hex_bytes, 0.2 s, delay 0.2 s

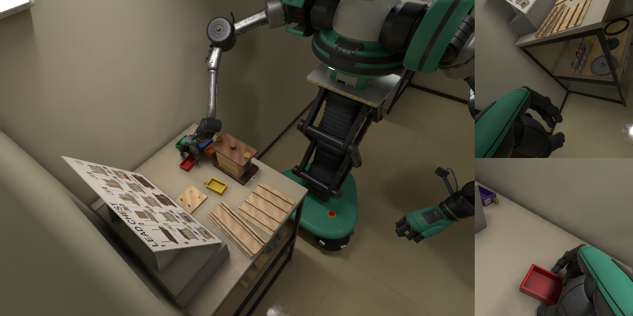R -283 847 693, -14 95 -26, -83 3 55, 37, tips 15 11 125, 15 83 125, 7 44 74, -9 40 66, -21 39 59. L 457 827 336, 0 100 0, 98 0 18, 13, tips 15 -33 124, 24 -61 125, 7 -61 125, -10 -40 66, -21 -39 60. Base. Camera 1672, -7 78 63, 100 9 0

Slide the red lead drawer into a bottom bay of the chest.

800800800800800800AB47FF8488008007CA800800800800800800800800800800800800800800800800DCD800800800800800800800800800800800800800800800800800800
